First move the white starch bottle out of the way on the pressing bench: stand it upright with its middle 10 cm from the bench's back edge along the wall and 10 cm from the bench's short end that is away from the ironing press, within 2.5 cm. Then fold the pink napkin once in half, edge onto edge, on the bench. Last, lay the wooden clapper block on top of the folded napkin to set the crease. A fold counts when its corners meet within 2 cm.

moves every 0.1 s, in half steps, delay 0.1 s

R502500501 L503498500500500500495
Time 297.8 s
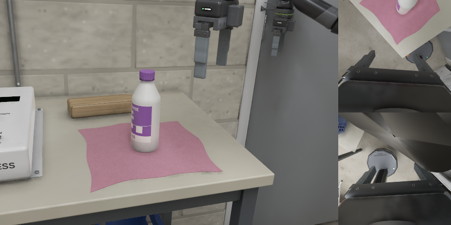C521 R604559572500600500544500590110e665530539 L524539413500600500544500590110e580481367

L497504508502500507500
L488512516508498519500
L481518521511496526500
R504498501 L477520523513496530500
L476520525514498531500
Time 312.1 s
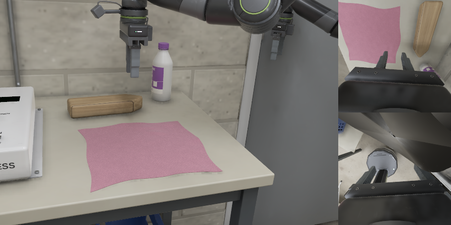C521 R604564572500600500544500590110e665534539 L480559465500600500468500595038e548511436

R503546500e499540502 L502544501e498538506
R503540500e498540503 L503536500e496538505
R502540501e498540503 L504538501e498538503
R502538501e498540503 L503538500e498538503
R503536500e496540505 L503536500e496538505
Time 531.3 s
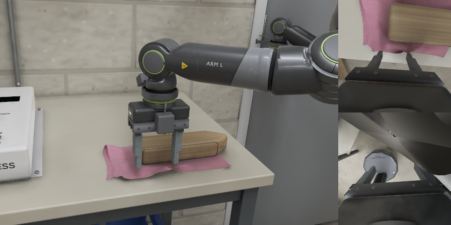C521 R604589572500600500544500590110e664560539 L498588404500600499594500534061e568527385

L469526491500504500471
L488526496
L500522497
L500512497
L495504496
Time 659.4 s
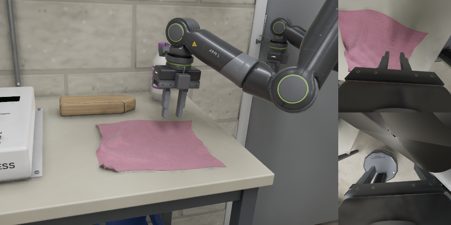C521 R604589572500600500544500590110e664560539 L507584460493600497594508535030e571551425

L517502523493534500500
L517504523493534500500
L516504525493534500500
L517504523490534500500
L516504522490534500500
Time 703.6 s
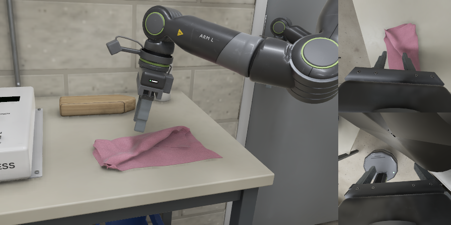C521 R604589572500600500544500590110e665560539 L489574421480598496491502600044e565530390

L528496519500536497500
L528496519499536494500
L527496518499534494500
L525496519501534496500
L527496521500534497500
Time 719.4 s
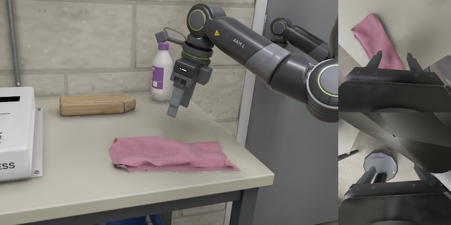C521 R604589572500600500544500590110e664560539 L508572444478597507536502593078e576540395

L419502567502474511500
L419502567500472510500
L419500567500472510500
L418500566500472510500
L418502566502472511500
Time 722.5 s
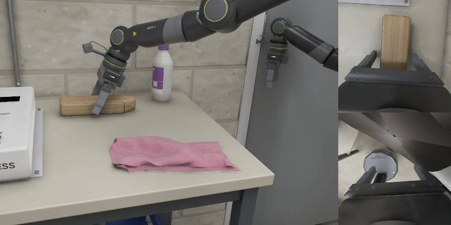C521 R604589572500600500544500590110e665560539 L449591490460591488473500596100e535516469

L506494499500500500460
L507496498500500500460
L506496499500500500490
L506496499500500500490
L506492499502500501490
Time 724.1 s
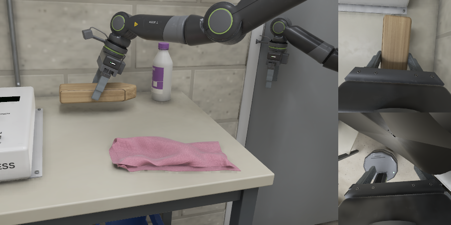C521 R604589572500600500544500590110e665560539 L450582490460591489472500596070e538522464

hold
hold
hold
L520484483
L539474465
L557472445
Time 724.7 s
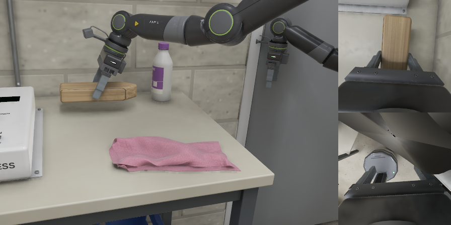C521 R604590573500600500544500590110e665560539 L451580489460591489472500596070e539525462

L568472434499502502500
L577482425
L579492422498504499500
L581498423
L580498425500504500500
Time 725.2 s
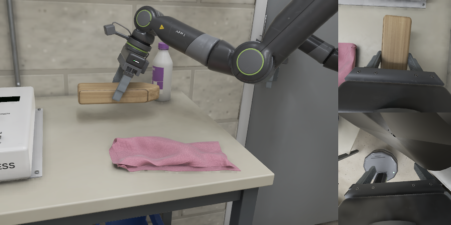C521 R604589572500600500544500590110e665560539 L469575471459591489475500597070e555543443

L578498424500504500500
L579498422500504500500
L581498423500504500500
L581498423498504499500
L580496425498504499500
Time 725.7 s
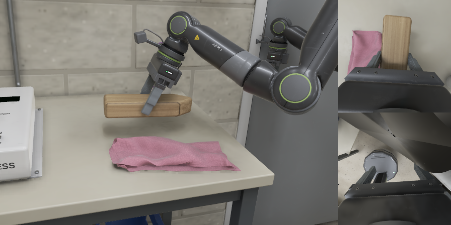C521 R604589572500600500544500590110e665560539 L491576450458590491478499598070e572549418

L577498428500504500500
L563508440500504500500
L547516458
L526520479
L509522494
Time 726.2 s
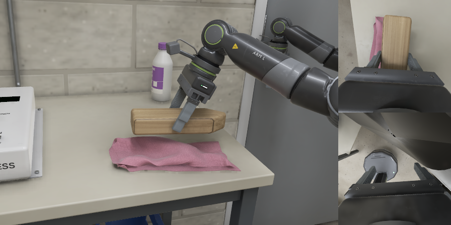C521 R604589572500600500544500590110e664560539 L508578433458591493482500598070e588545395

L504524501
L504524501
L503522500
L503520500
L504520501
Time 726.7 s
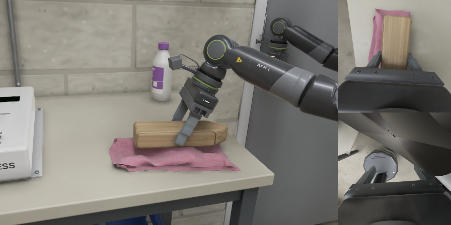C521 R604589572500600500544500590110e664560539 L509585433459591492482500598070e592547397

L504520501
hold
hold
L503496500
hold
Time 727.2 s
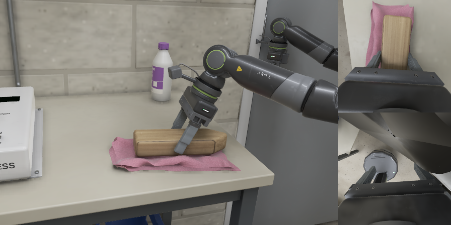C521 R604589572500600500544500590110e664560539 L509590432459591492482500598070e594548398

hold
L503496502
L502498501500500500516
L502498501
hold
hold
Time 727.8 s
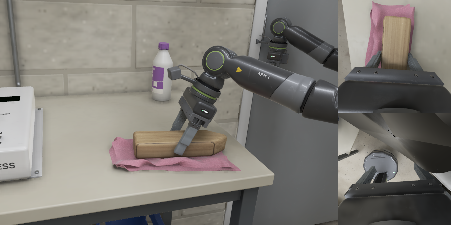C521 R604589572500600500544500590110e664560539 L509590432459591493482500598079e594548399

hold
hold
L503496500
L503476500
L503450500
L506424499
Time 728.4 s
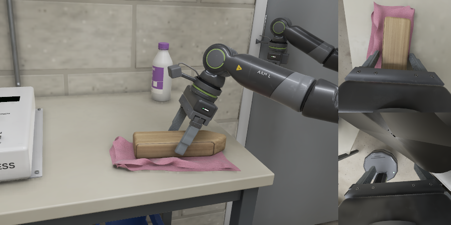C521 R604589572500600500544500590110e664560539 L509588432459591492482500598086e593548398

L510406497
L520400493
L530400487
L535406484
L536414482
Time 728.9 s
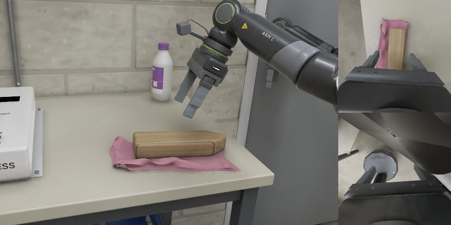C521 R604589572500600500544500590110e664560539 L513564431458591492482500598086e584535384

L530434487
L520456493
L511476498
hold
hold
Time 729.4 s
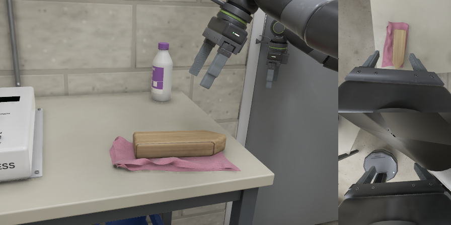C521 R604589572500600500544500590110e664560539 L519548428459591492482500598086e577515370

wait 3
L503500500
hold
hold
L502498501
hold
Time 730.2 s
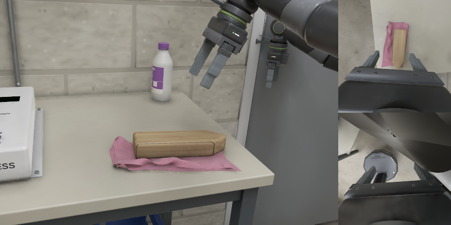C521 R604589572500600500544500590110e664560539 L519548428459591492482500598086e577515370

hold
hold
hold
hold
hold
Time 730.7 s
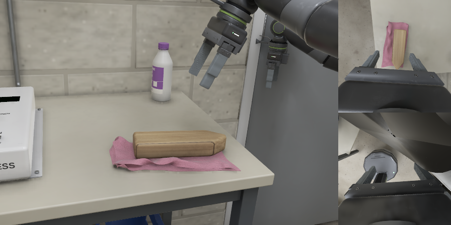C521 R604589572500600500544500590110e664560539 L519549428459591492482500598086e577515370

done
